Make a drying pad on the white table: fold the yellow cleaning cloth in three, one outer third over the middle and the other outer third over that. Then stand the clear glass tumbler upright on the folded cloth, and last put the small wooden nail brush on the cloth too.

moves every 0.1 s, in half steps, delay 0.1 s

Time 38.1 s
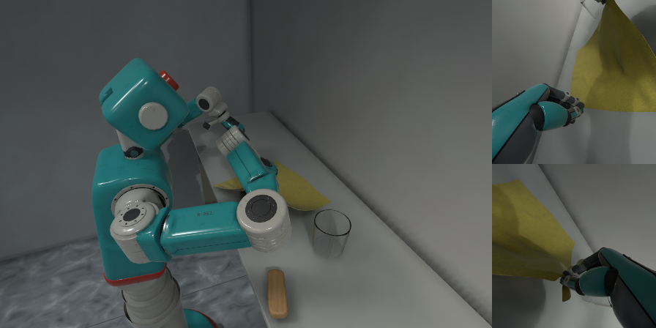C534 R510607387500600500593500536000t510525583i513532582m504531583r492529581l482530572e506580329 L491606437500600500403500525000t510466580i514462583m503466582r492468580l481466572e431598459

R479526492 L477524491t499517502i501491500m500489501r499486501l499489502
R467540486500498500500 L467536490t499524501i500486500m500486500r500484500l500482500
R460550483 L459544487m500485500
R456554483e502524502 L455548485500502500500t500511500i499493500m500491500r501491499l501492499
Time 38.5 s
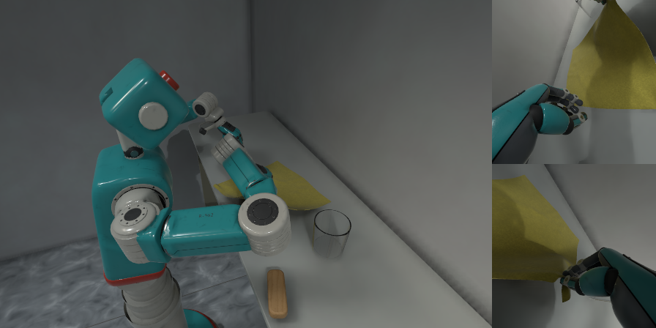C534 R505613386500600500593500537000t510525583i513532582m504531583r492529581l482530572e506584329 L486613436500600500403500524020t509483582i515452583m503455582r491454581l481452573e419593459

R459554485500500502500e501522506 L455546485t501504500i499498499l501496500
R469552488 L461538488r500497500
R479548490 L469530490
R489540493t502518493 L483516494
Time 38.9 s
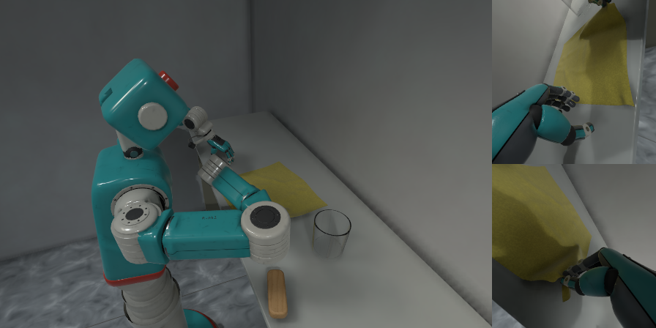C534 R498623383500600500593500537000t510525583i513532582m504531583r492529581l482530572e506588330 L478621433500600500403500525032t510490582i514448583m503448583r492448580l482446572e411582456

R494530497 L492504497
R498516498
R498506498
R498500498
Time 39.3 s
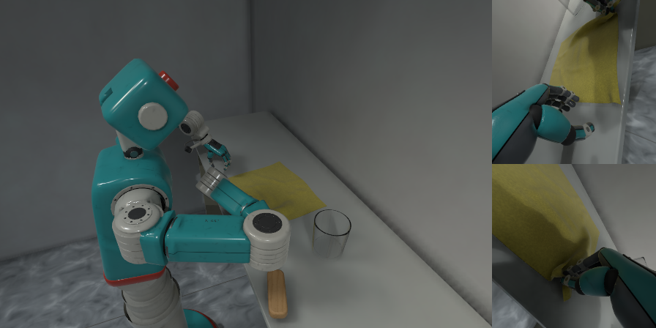C534 R497630383500600500593501537000t510525583i513532583m504532583r492529581l482530572e506593330 L476623433500600500403500525032t510490582i514448582m503448583r492448580l482446573e409579455

L498500498
hold
hold
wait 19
L497502492500508502500
